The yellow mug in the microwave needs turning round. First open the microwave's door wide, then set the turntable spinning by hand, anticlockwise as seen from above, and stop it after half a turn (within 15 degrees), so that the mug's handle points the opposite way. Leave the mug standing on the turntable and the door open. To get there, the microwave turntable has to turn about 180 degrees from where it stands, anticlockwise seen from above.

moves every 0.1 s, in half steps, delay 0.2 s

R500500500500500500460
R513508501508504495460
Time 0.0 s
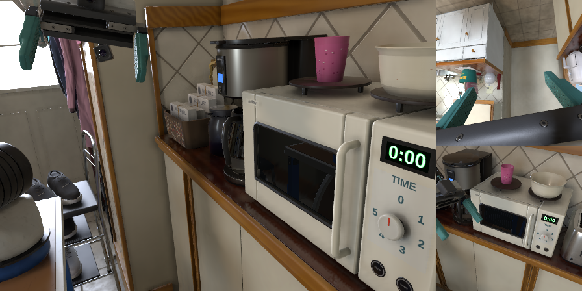C518 R462505345515557419593520532110

R530522501522512487460
R549534500536522479500
R566542502545528472500
R574548503548534469477
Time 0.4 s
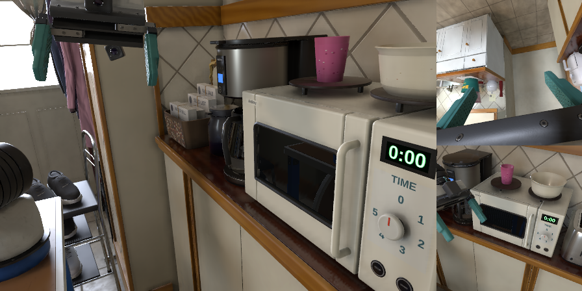C518 R466509345514565425596510527099

R573548504550536470500
R573546506550538470500
R573542506547540471500
R574540509547542473500
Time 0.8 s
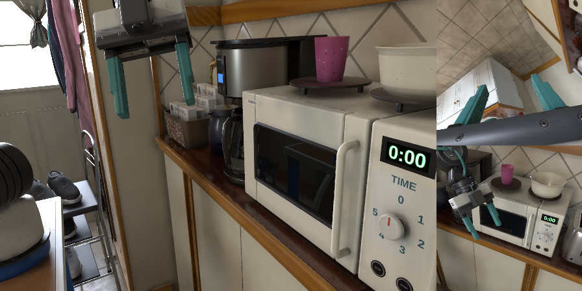C518 R482519346515585449598483500069

R573540511545544472500
R571538510544544474500
R572536513544546474500
R572534513543548476500
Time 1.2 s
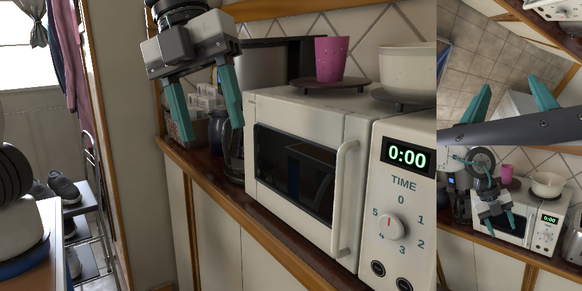C518 R498528348521594475586470459060

R572534514545548477500
R572534514545548479500
R572530514542548480500
R573530515541548482500
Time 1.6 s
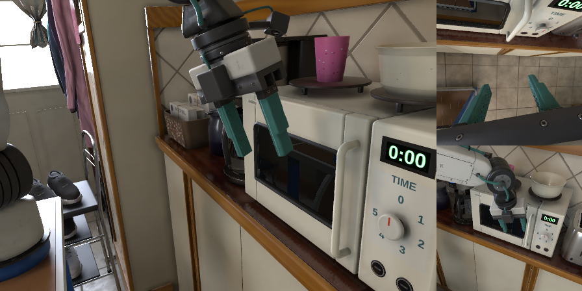C518 R514536350533594498559477423060

R573530517539544483500
R571530516527532487500
R565530516511514494500
R551526513
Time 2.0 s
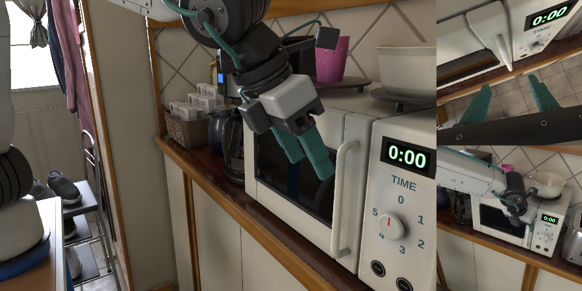C518 R531542354547588511527498404060

R535516509
R519508505
hold
hold
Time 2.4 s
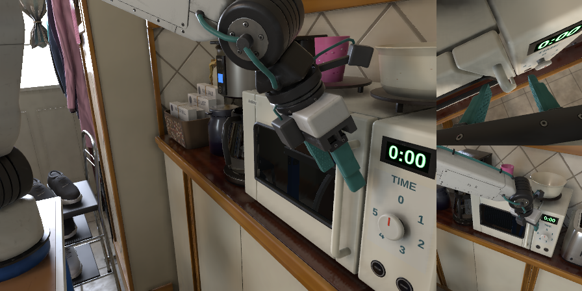C518 R541547356548587512524500403060

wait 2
R500500500500500500460
R500500500500500500460
R500500500500500500460
hold
R499500502500500500469
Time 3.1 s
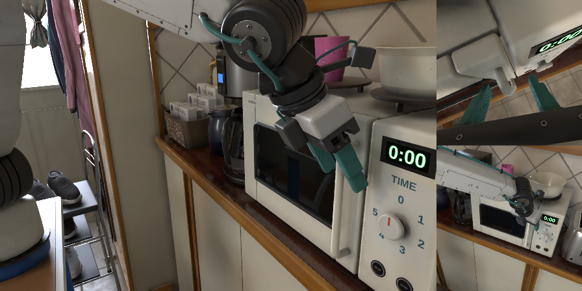C518 R541547356548587512524500403046

hold
hold
hold
hold
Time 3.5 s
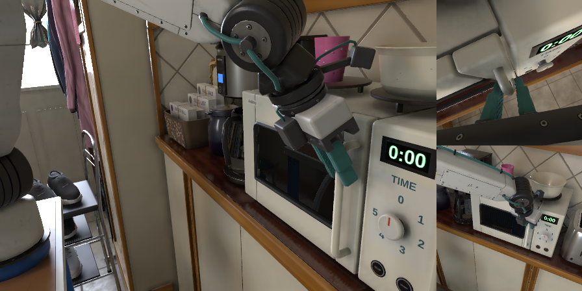C518 R541547356548587511524500403020

R499498502
R497500501
R489502496500504500500
R478504491500508500500
R457504488500508500500
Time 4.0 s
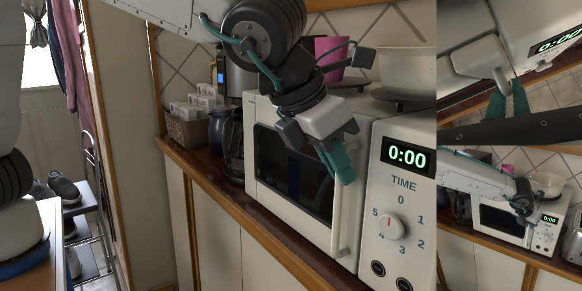C518 R541547356548587511523500403012

R439504485500508500500
R422504485500510500500
R413504488499512502500
R407504492499512502500
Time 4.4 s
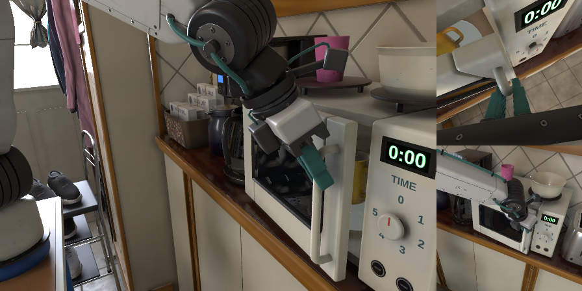C518 R531547353550586508516500401012

R406504498499512502500
R405504507499512502500
R405504513499510504500
R407504520499510504500
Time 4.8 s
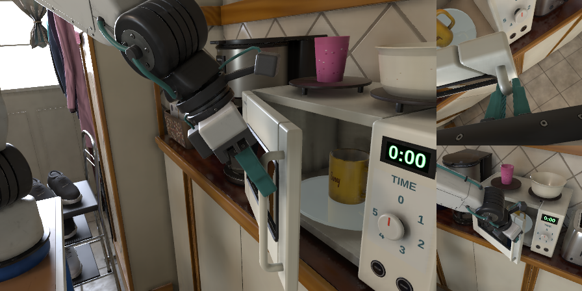C518 R511547350551586503505500400012

R412504524499510504500
R425504527499508504500
R446504524499506504500
R471504519
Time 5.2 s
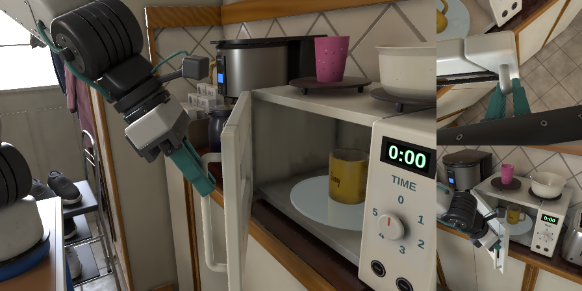C518 R492547353551586498496500400012

hold
hold
R503504510499496502540
R503504510499496502540
R503504510499498502540
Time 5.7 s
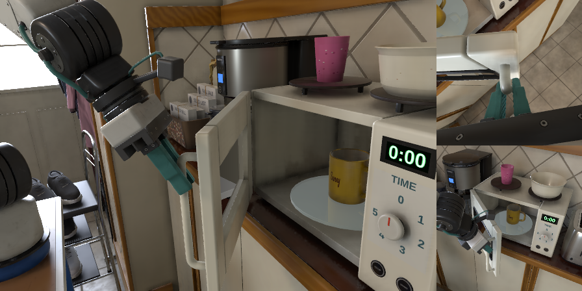C518 R486548354551586496493500400012

R502504511499498502540
R502504511499498502540
R501500503499498502525
hold
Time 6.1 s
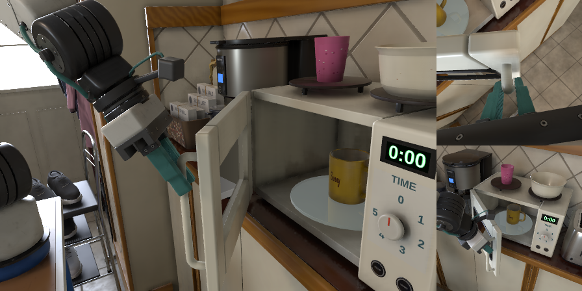C518 R486548356550586497494500400035

hold
R499500497
hold
R500500500
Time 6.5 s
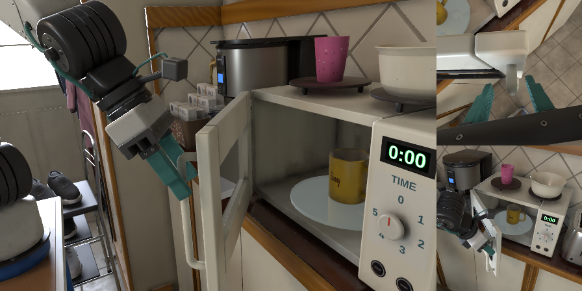C518 R487548356550587497495500400052

R497484501
R491462501500498504500
R485436501501498509500
R482418502501498509500
